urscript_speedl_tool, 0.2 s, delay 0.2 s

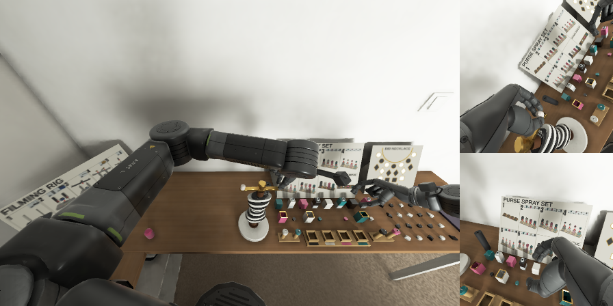R 510 533 335, -57 82 1, 3 0 100, 41, tips 14 19 124, 24 75 125, 6 74 125, -10 41 66, -22 40 59. L 174 426 321, -13 99 -1, -37 -6 -93, 7, tips 15 -35 124, 24 -58 125, 6 -56 125, -10 -42 56, -22 -42 51. Base. Head 15 42. Camera 1496, 0 66 75, 100 0 0

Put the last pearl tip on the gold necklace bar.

speedl(in_tool([0.000, 0.000, 0.000, 0.00, 0.00, 0.00]), a=5) # right
rq_move(146) # right
set_thumb([0.000, 0.000, 0.000]) # right
set_index([0.000, 0.000, 0.000]) # right
set_middle([0.000, 0.000, 0.000]) # right
set_ring([0.000, 0.000, 0.000]) # right
set_little([0.000, 0.000, 0.000]) # right
speedl(in_tool([0.001, 0.000, 0.011, 0.00, 0.00, 0.00]), a=5) # left
rq_move(255) # left
set_thumb([0.000, 0.000, 0.000]) # left
set_index([0.000, 0.000, 0.000]) # left
set_middle([0.000, 0.000, 0.000]) # left
set_ring([0.000, 0.000, 0.000]) # left
set_little([0.000, 0.000, 0.000]) # left
set_base([0.000, 0.000, 0.00])
set_head([0.00, 0.00])
